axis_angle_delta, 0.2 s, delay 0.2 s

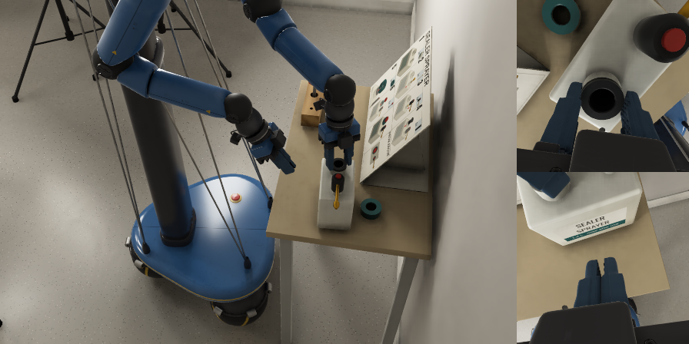R 297 -262 162, 56 -12 -82, -21 -98 0, 5. L 427 -241 163, 5 -13 -99, -93 -37 0, 41. Base. Camera 316 -1287 1326, -6 65 -76, 100 5 -4

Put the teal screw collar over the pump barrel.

right gripper: 0.7
left position: 0.0 0.1 0.6; rotation: 0.05 0.04 -1.00 0.2; gripper: 5.4
base: 0.0 0.0 0.0
